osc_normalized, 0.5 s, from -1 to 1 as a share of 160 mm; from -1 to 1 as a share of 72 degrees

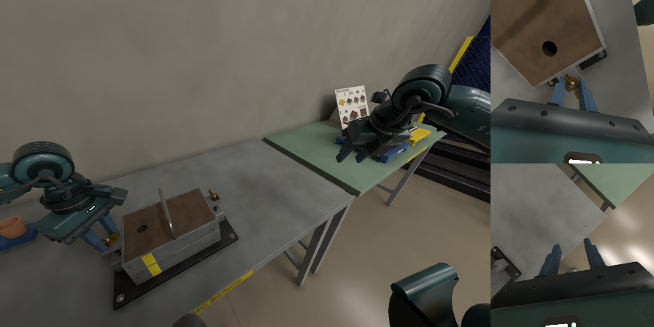R 404 -414 241, 42 -12 -90, -29 -96 -1, 44. L 418 219 122, 0 -1 -100, -88 47 -1, 24. Base. Camera 115 -25 475, 80 -24 -55, -28 -96 0

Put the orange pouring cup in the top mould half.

[0.000, 0.000, 0.000, 0.000, 0.000, 0.000, 0.20, -0.002, 0.003, 0.000, 0.000, 0.000, 0.000, 0.20, 0.000, 0.000, 0.000]
